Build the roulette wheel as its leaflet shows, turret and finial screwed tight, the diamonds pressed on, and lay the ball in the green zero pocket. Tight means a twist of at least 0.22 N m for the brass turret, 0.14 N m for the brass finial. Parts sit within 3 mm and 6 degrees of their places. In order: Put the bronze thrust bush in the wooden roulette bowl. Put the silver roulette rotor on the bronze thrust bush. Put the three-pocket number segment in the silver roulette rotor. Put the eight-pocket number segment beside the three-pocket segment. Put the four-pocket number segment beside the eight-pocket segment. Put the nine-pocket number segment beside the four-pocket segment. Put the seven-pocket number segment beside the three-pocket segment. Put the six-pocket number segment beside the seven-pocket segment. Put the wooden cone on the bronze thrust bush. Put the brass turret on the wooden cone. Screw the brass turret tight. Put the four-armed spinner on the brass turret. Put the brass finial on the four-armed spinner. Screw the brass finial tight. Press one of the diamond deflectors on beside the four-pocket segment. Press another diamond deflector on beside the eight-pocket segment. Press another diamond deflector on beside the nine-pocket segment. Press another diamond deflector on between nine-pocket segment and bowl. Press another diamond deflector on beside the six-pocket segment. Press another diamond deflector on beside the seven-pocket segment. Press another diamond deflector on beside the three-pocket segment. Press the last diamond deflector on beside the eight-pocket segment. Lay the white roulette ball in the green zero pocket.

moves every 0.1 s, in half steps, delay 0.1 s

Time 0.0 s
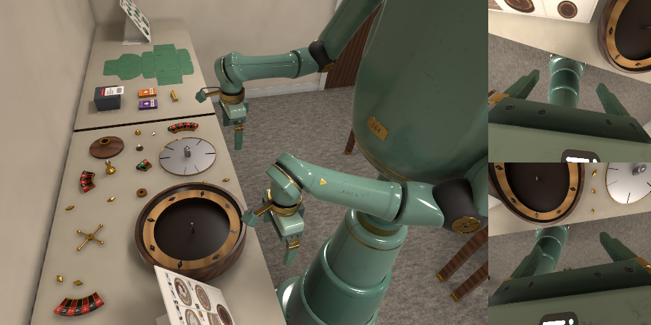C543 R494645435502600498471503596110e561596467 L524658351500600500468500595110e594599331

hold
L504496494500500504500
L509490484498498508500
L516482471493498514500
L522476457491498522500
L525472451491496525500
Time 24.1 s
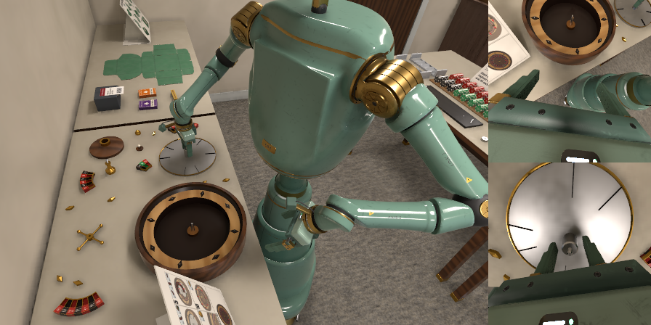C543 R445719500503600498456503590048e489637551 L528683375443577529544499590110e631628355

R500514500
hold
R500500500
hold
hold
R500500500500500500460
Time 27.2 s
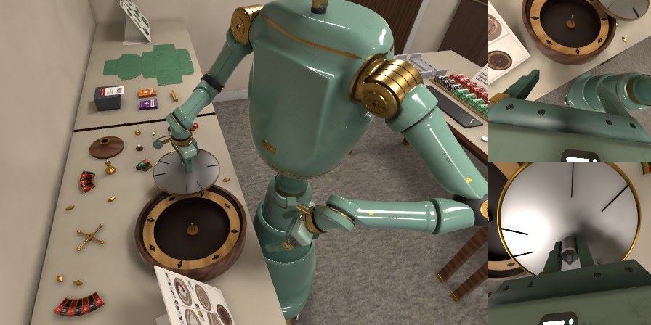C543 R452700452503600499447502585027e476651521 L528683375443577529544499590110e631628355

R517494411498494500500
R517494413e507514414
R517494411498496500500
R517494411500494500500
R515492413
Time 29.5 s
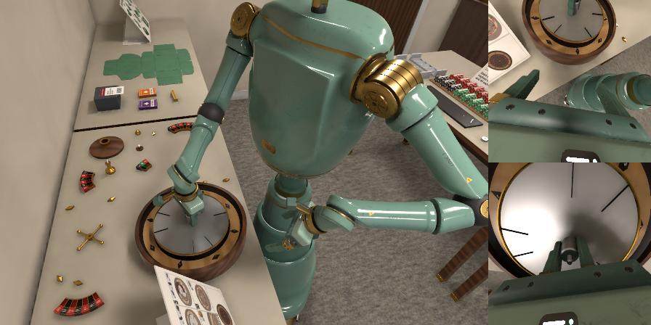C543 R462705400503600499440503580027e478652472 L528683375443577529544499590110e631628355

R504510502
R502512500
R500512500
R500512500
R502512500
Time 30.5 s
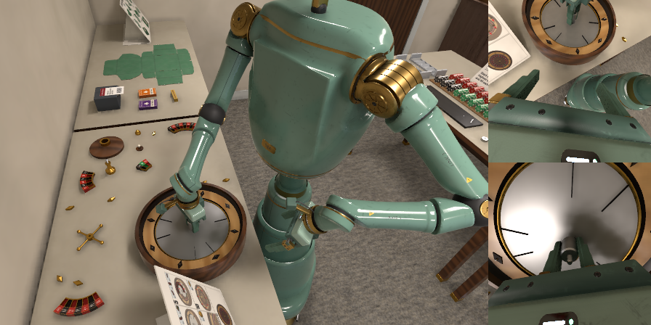C543 R462715400503600499440503580027e479652471 L528683375443577529544499590110e631628355

R500502500
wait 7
R502496502
hold
hold
hold
R500496500
hold
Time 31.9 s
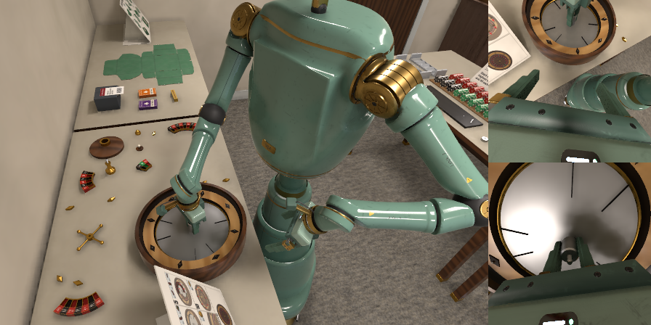C543 R462716400503600499440503580027e479652471 L528683375443577529544499590110e631628355

hold
hold
R500500502500500502529
hold
R502502502
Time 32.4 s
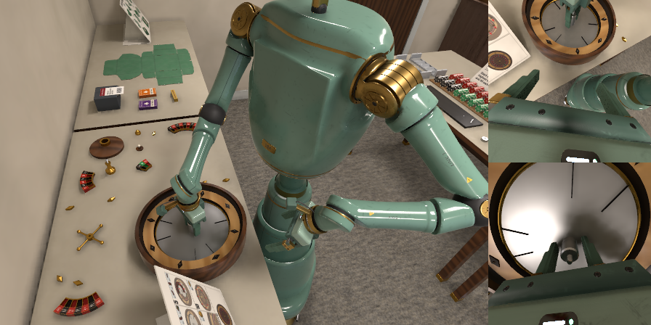C543 R462716400503600499440502580056e479652471 L528683375443577529544499590110e631628355

hold
hold
hold
R500486500
R498470500
R498452500
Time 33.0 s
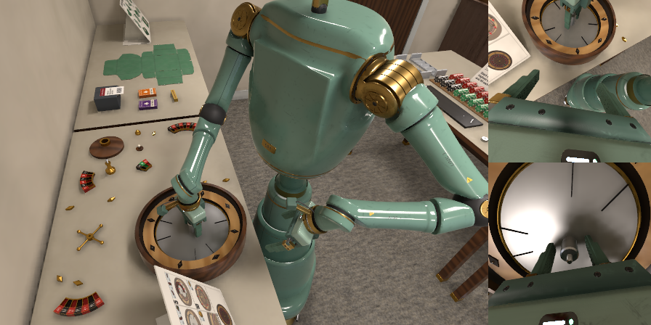C543 R462716400502600499440502580056e479652471 L528683375443577529544499590110e631628355

R496438504500500498500
R483434523500498498500
R467442544500496500500
R454468563500494500500
R446492577502490498500
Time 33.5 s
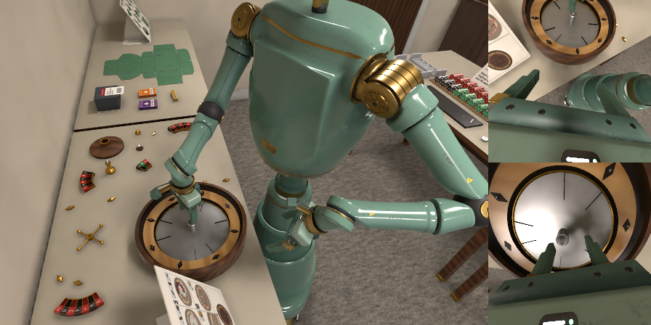C543 R458700404503600498439503579056e477653476 L528683375443577529544499590110e631628355

R441502581502490498500
R441504581500490500500
R439504581500490500500
R441504579502490500500
R441502579502490500500
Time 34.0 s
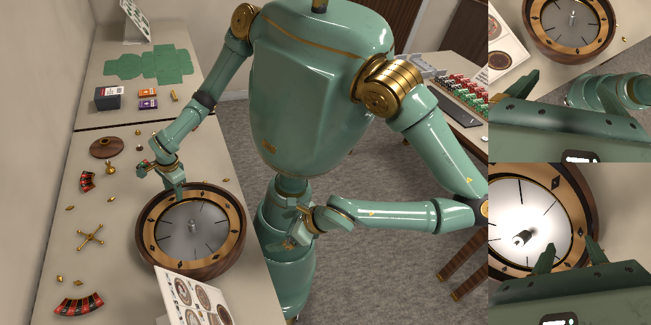C543 R443700425504600499432503573056e470652495 L528683375443577529544499590110e631628355

R441502579500490500500
R441502581500490500500
R441504581500490500500
R441506581500490500500
R441508579500490500500
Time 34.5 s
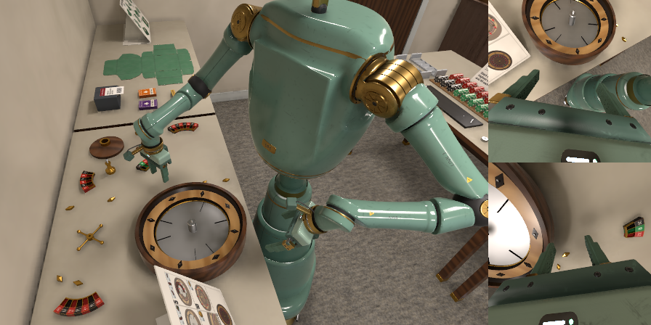C543 R428701447504600499425503566056e465647512 L528683375443577529544499590110e631628355

R443514579502490500500
R444518577500492500500
R444520577500492502500
R443522579500492502500
R450528571500492500500
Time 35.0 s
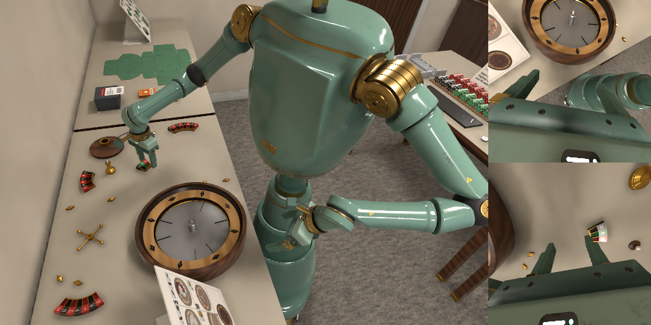C543 R412705468504600499420503559056e462641522 L528683375443577529544499590110e631628355

R456532562500492500500
R472544540502494502500
R487552519
R498550504
R500542500
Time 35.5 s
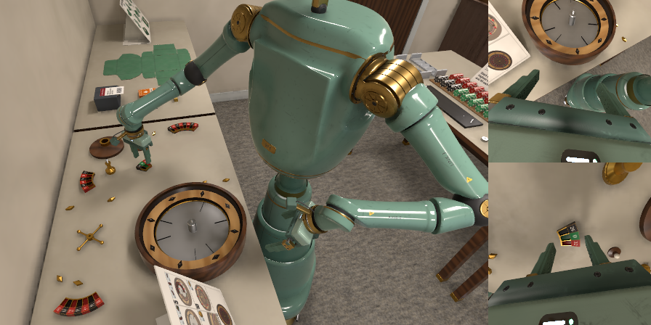C543 R403716482504600500416503555056e461641522 L528683375443577529544499590110e631628355

R502530498
R502520498
hold
hold
hold
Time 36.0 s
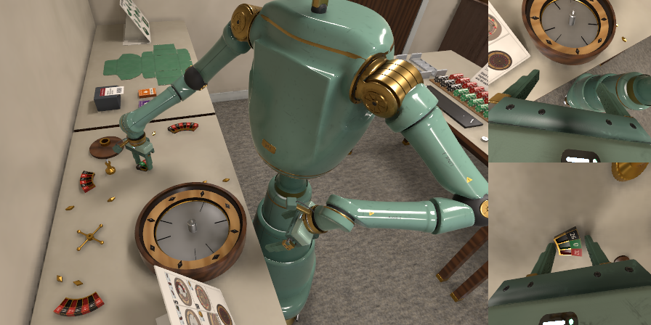C543 R403723481504600500416503555056e461643517 L528683375443577529544499590110e631628355

R500500502
hold
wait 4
R502496498
R504492498
R504494500
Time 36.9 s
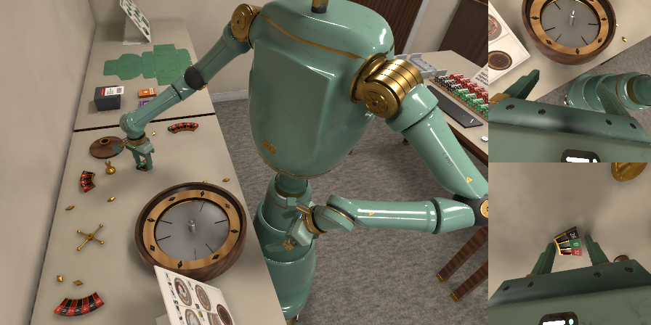C543 R403723481503600500416503555056e461643518 L528683375443577529544499590110e631628355

hold
hold
hold
R500500498498500500460
R500500500500500500460
R502500500500500500460
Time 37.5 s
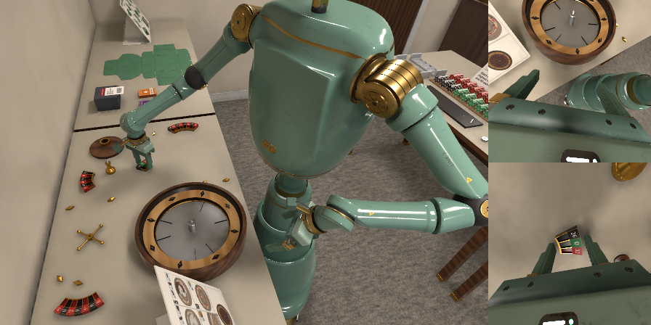C543 R403722481503600500416503555044e462643519 L528683375443577529544499590110e631628355

R502500500500500500490
R500498500500500500490
R500498500500500500490
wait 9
R500486500
R500470500
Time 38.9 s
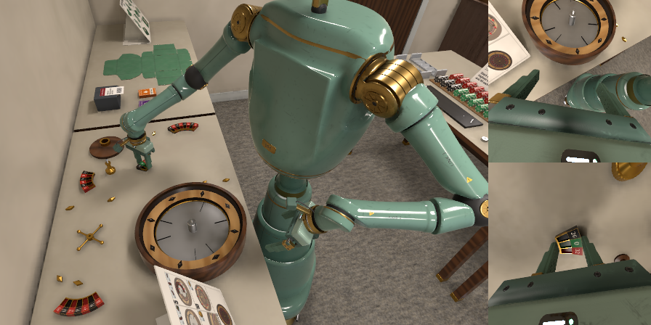C543 R403722481503600500416503555044e462643519 L528683375443577529544499590110e631628355

R500448500
R502432498
R513428483500496500500
R520434467500490500500
R520458463500480498500e496498498
